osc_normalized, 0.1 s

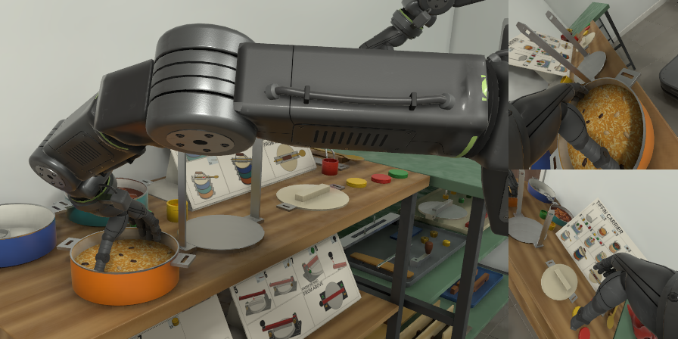R 350 -380 251, 0 0 -100, 100 0 0, 81, tips 13 -10 103, 18 89 104, 3 89 105, -11 90 102, -24 88 86. L 589 119 39, 0 0 -100, 6 100 0, 81, tips 13 25 95, 18 -103 95, 3 -104 96, -10 -104 93, -25 -101 75. Base. Camera 136 754 414, 36 -89 -29, -92 -39 3

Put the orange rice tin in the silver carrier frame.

[0.000, 0.000, 0.000, 0.000, 0.000, 0.000, -1.00, 0.000, 0.000, 0.000, 0.000, 0.000, 0.000, 0.000, 0.000, 0.000, 0.000, 0.000, 0.000, 0.000, 0.000, 0.000, 0.000, 0.000, 0.000, 0.000, 0.000, 0.000, -1.00, 0.000, 0.009, -0.009, 0.000, -0.009, -0.009, 0.000, -0.011, -0.008, -0.001, -0.014, -0.014, 0.000, -0.006, -0.009, 0.000, 0.000, 0.000]
